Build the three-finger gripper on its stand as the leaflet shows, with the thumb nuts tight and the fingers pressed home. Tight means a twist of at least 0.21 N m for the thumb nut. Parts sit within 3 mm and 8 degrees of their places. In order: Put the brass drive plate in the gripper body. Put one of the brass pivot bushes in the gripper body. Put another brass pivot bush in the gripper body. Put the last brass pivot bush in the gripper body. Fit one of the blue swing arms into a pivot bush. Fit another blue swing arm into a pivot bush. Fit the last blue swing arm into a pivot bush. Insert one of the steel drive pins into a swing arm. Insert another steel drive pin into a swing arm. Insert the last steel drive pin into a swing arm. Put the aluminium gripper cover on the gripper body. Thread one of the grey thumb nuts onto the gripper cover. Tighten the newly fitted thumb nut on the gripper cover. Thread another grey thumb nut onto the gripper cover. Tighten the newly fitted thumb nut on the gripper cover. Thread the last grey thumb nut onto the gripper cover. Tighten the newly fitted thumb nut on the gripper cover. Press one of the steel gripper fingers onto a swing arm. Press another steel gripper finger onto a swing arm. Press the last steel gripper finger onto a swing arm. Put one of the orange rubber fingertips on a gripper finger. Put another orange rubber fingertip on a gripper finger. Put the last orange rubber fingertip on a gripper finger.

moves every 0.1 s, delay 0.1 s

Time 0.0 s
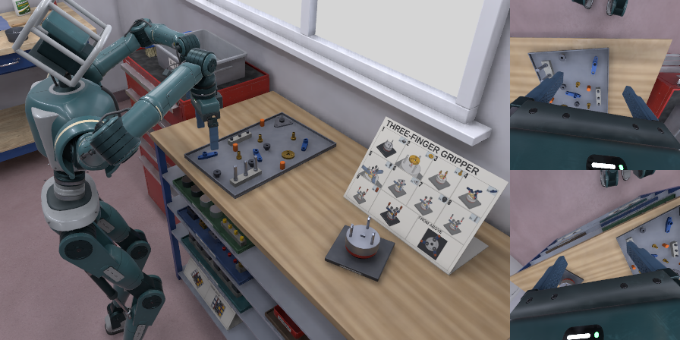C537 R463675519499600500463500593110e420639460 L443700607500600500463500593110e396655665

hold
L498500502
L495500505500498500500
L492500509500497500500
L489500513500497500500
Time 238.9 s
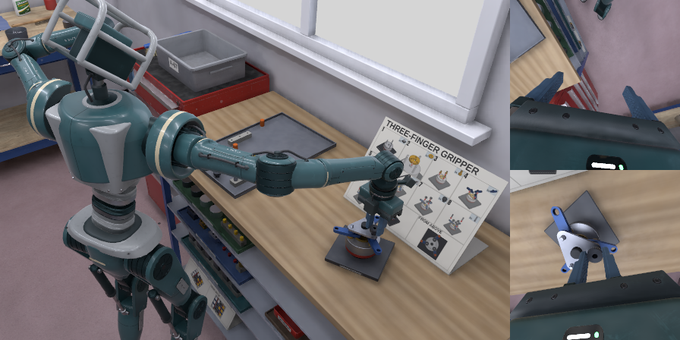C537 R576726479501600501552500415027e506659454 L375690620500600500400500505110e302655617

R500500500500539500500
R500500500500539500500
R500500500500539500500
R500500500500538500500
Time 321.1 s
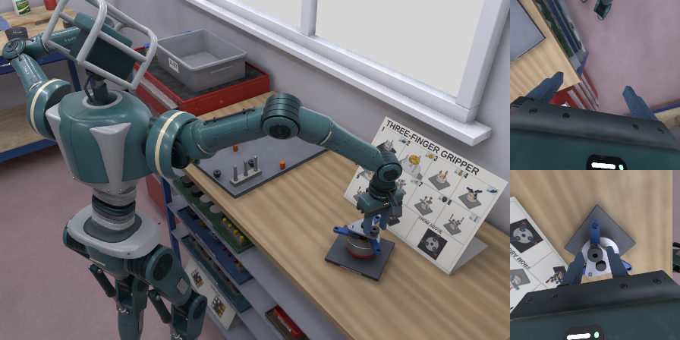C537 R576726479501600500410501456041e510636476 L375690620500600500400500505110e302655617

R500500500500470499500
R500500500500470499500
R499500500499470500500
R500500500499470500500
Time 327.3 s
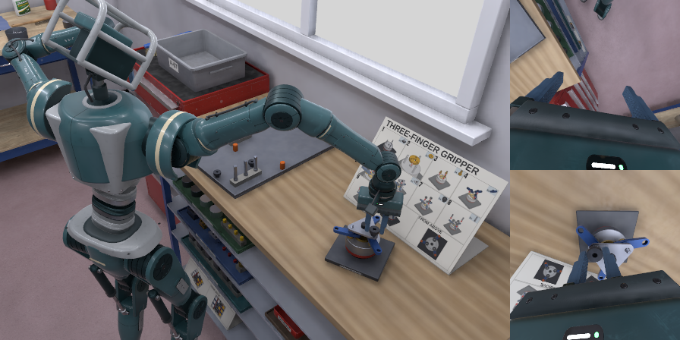C537 R576727479500600500406500535028e512633483 L375690620500600500400500505110e302655617

R500499500500515500500
R500499500500512500500
R500500500500513500500
R500500500500514500500
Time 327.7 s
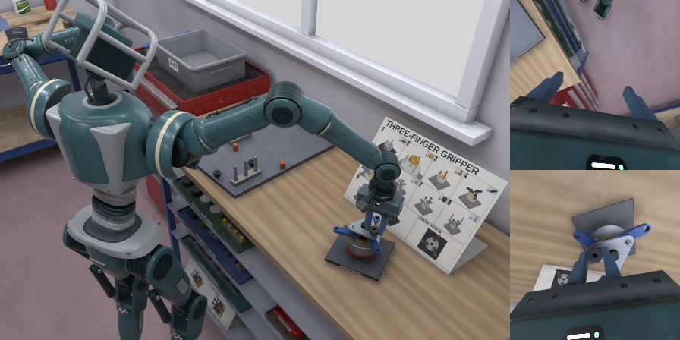C537 R576727479500600500418500557027e512633486 L375690620500600500400500505110e302655617

R499500500500513500500
R499500500500513500500
R500500501500513500500
R500500500500519500500
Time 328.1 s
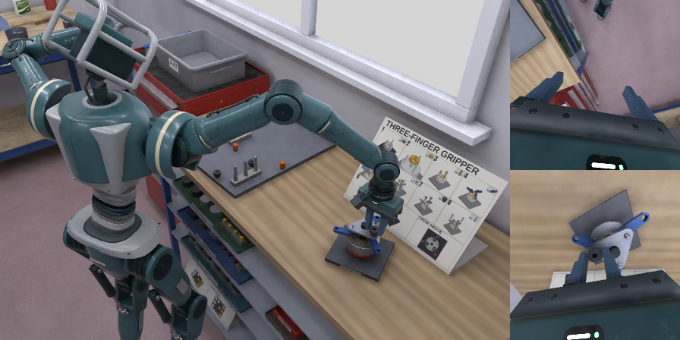C537 R576727479501600500429501571028e513632488 L375690620500600500400500505110e302655617

R500500500501530500500
R499500500501537500500
R500500500500538500500
R500499500500539500500
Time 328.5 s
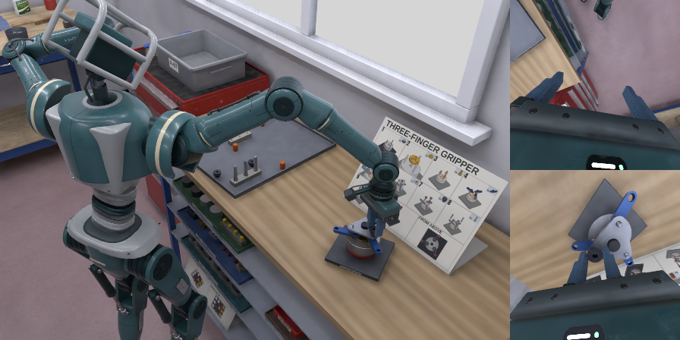C537 R576727479500600500471500596028e513632492 L375690620500600500400500505110e302655617

R500500500500539500500
R500500500500530500500
R500500500500514500500
hold
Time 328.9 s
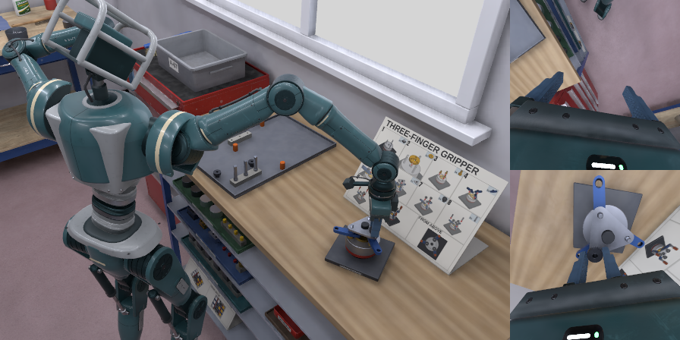C537 R576727479500600500517500599028e514633498 L375690620500600500400500505110e302655617

hold
R500500500500500500515
R500500500500500500514
hold
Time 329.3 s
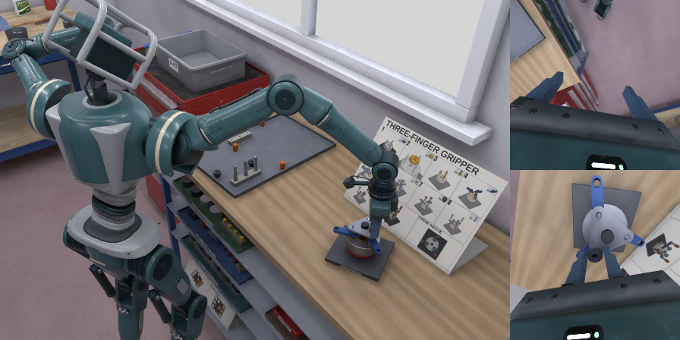C537 R576727479500600500520500598036e515633498 L375690620500600500400500505110e302655617

hold
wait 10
R500500500500493500500
R500500500500481500500
R500500500500472500500
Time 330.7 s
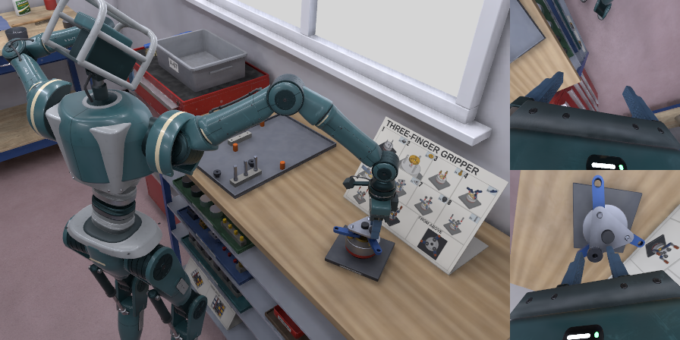C537 R576727479500600500516500599041e514633498 L375690620500600500400500505110e302655617

R500500500500470500500
R501500500499470500500
R501500500499470499500
R500500500500470499500
